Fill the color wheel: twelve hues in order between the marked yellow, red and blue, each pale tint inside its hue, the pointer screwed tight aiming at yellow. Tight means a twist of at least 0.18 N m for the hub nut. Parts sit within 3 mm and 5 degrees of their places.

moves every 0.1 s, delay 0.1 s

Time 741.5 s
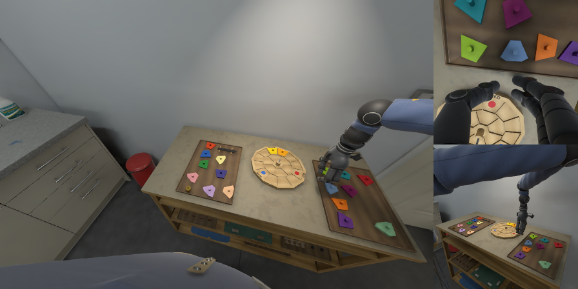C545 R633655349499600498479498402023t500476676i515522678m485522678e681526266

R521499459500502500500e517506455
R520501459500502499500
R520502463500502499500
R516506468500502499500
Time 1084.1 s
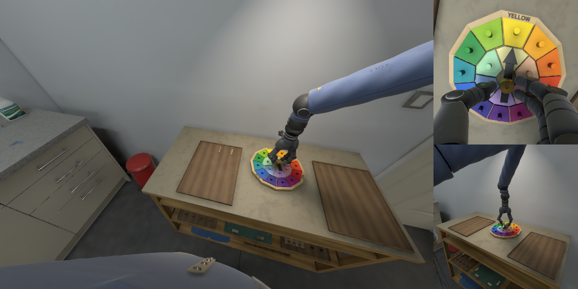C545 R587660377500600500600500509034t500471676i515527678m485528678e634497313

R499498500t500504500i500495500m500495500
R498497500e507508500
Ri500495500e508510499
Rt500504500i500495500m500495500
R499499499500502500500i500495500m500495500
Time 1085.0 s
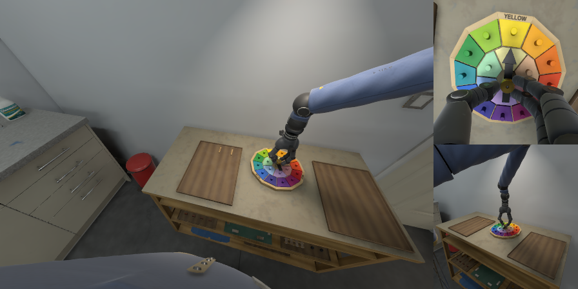C545 R587659377500600500600500500022t500478677i515522679m485521679e640503311

R498499499500526500500e526542494
R498499499500527499500e519535496
R498499500500527499500
R498499500500527500500i500496499
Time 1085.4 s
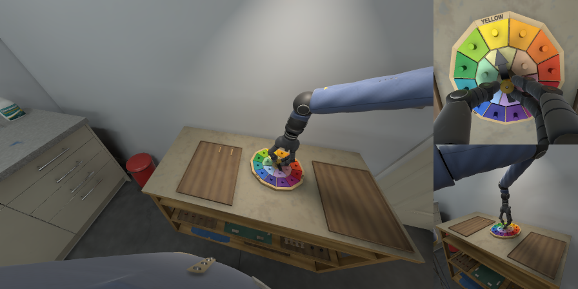C545 R586659377500600500593500464020t500478676i515520678m485521678e649518308

R498499500500528500500
R498499500500528500500
R498499500500527500500
R498499500500527500500e501508501
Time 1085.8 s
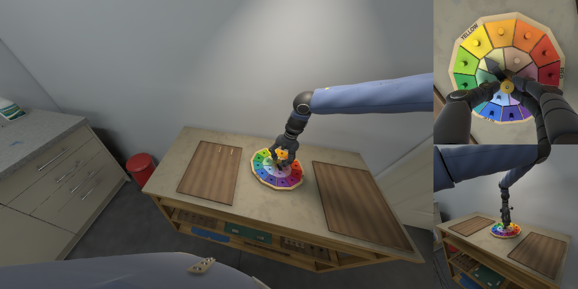C545 R587659378500600500567500426020t500478676i515520678m485521678e653524307

R498499500499528500500
R498498500499528500500
R498498500500527499500
R499499500500527499500
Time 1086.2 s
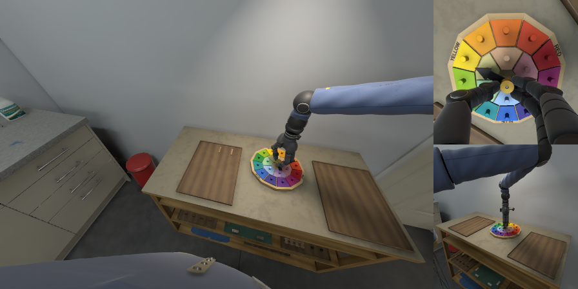C545 R587659378499600499536499407020t500478676i515521678m485521678e654526307

R499499500500528500500
R499498500500528500500e503506499
R498498500500527500500e499498501
R498499500500527499500e499500501
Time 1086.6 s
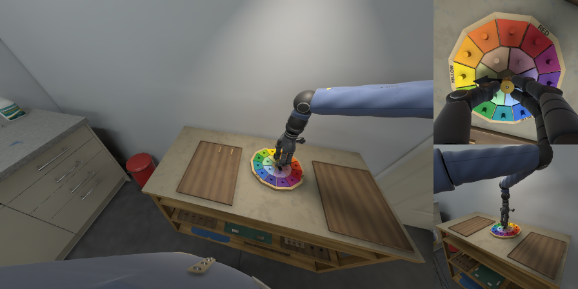C545 R587659378499600499495499400020t500478676i515520678m485521678e655529306

R498499500500527499500e501506500
R498499500500527500500e504509499
R499499499500527500500e504509498
R499499499500528500500e504509498
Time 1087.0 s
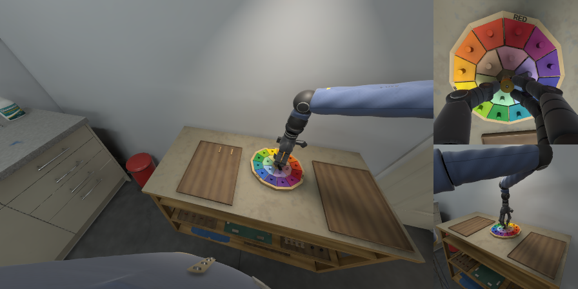C545 R587659378500600499455499410020t500478676i515521678m485520678e656530306

R499499499500528500500
R499498500500527500500
R499499500500527499500
R499499500500527499500i500497499m500498500
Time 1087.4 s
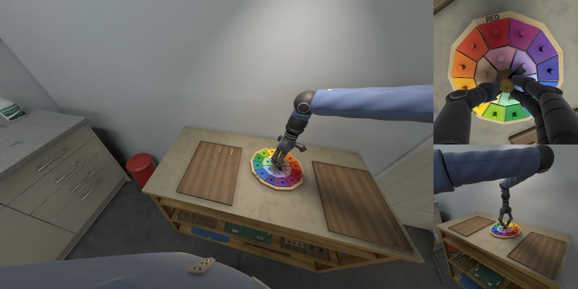C545 R587659378499600499423499436020t500478676i515521678m485520678e657534306

R499499499500527500500i500496499e502507499
R499498499500527500500m500498499e502505499
R498498499500527500500e498495501
R498499500500527500500e496491502
